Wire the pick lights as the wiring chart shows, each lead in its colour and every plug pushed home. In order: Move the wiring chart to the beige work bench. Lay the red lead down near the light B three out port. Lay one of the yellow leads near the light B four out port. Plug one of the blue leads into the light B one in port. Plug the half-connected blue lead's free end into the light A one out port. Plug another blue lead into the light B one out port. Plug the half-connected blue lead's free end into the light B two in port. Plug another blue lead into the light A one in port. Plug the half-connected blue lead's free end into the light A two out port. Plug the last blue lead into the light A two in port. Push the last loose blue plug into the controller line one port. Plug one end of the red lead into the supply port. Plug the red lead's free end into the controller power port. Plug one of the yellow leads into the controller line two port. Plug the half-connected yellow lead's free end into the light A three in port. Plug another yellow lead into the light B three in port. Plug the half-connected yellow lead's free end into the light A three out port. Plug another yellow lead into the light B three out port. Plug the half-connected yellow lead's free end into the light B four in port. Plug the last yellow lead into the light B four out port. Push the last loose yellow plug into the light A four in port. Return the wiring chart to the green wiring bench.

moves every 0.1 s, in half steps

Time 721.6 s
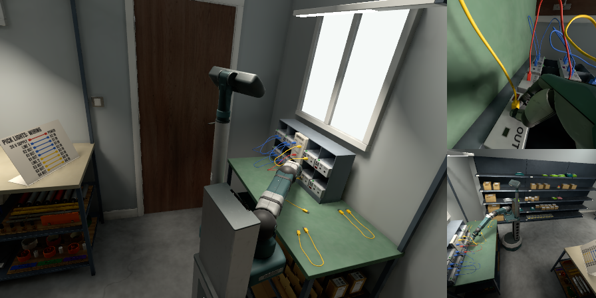C525 R658712620574562525469499595003t519533623i516557625m507545563e592647506

R496498498500500500500
R497498497500500500500
R496498498
hold
hold
R497498500
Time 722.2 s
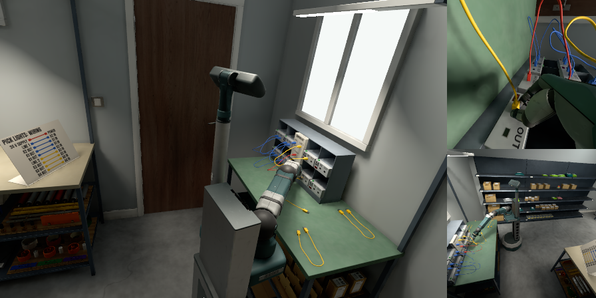C525 R658712620574562525469499595003t518533623i516557625m507545563e592646506

R500498500t502527489i506471485
Rt501510497i502490496
R499496499t500499500i500501500
R500498497t500497500i500503500
R500498497t499496500i499505500
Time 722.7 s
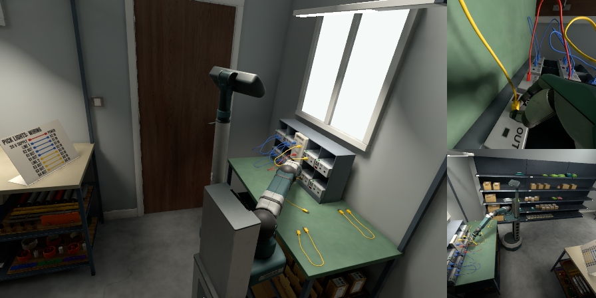C525 R658712620574562525469499595006t518531624i516559626m507545563e592646506

Rt498493500i499510500m500498503
Rt498495501i499509500m500497505
Rt499498501i500505500m499499507
Rt499500500m499500504
R496494498t499501500i500499500m500500503
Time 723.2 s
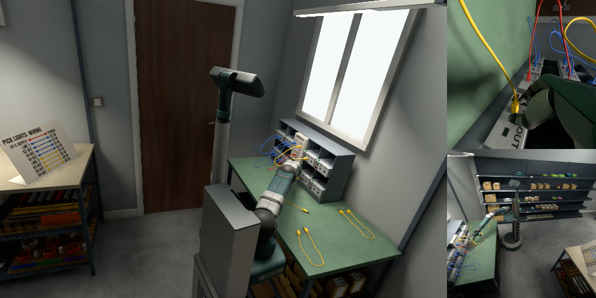C525 R658712619574562525469499595016t516525625i515569626m506543569e592646506

R489486496m500500502
R479476492500498500500m500500502
R471466488500498500500m500500502
R466458485500496500500m500500502
R466456485
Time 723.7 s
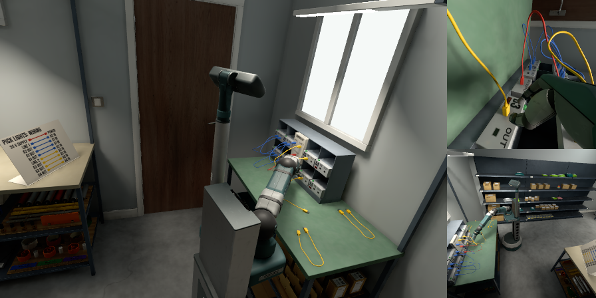C525 R652706618574562527467499594015t515526624i515568626m506542572e589634504

R472466490499498501500m500501502
R485480495499498501500
R493492498
hold
hold
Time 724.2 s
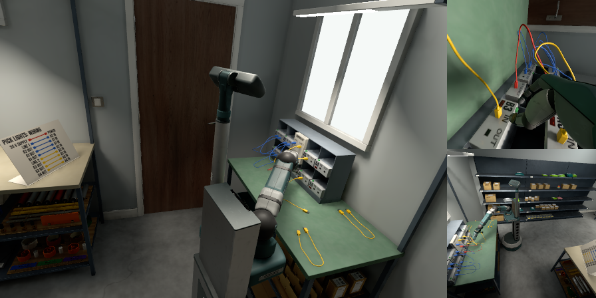C525 R647700616573562528465499594015t515526624i515568626m507543574e587628502

hold
R490484477t500496500i500504500
R480468453
R471456437
R468454430
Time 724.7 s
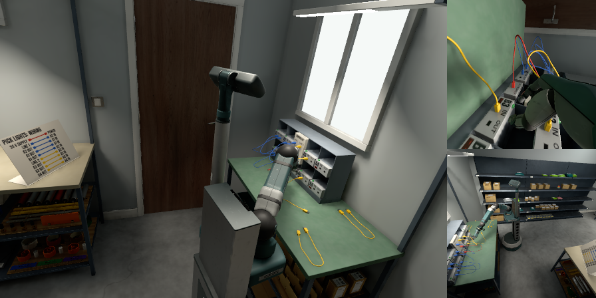C525 R642693605573562528465499594021t515522625i515572626m507543574e584616497

R464452423
R463450418
R466454416
R474460416494502502500
R491472412487504506500
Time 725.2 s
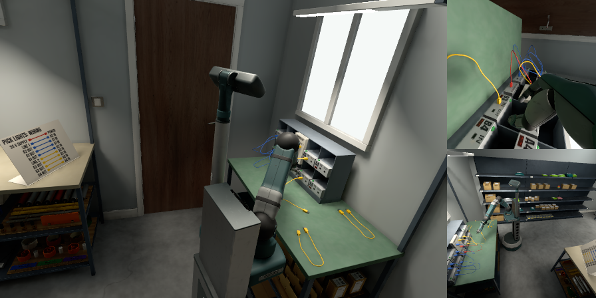C525 R633681583573563526466501594021t515522625i515572626m507543574e576595480

R508484410481508509500
R527500410477510513500
R540512409471514515500
R543518419471512515500
R540518433475512514500
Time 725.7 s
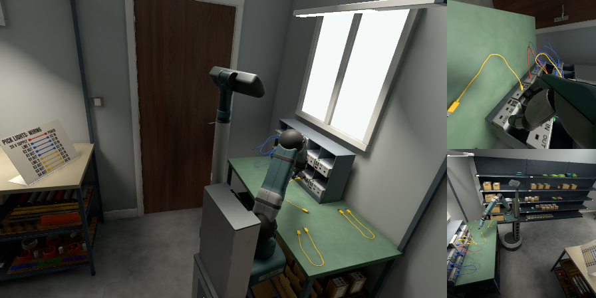C525 R640683560567575503474519595021t515522625i515572626m507543574e576588469

R527512455482508510500
R516506475490504506500
R509502489
hold
hold
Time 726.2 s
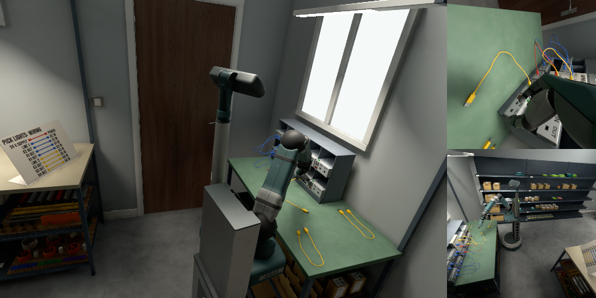C525 R643684555564577497476524594021t515522625i515572626m507543574e577589468

hold
R505508493506518513500
R509516489513536523500
R512522487518546529500
R512524484519552534500
